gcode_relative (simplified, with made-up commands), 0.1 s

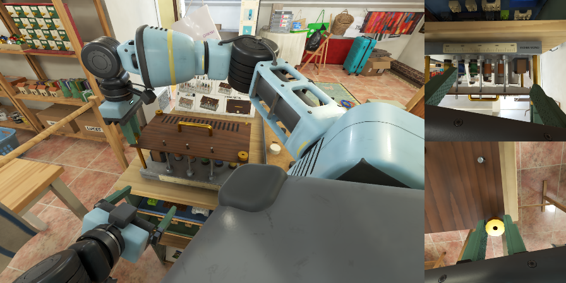R 570 -267 1016, 0 0 -100, -49 87 0, 25. L 411 -170 955, 33 -83 -45, 94 26 20, 110. Base. Head -55 40. Camera 160 -70 1327, 44 -63 -64, -82 -57 0

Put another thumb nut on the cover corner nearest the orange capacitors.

T1 G91 G1 X0.0 Y0.0 Z0.0 A0.0 B0.0 C0.0 S18.8
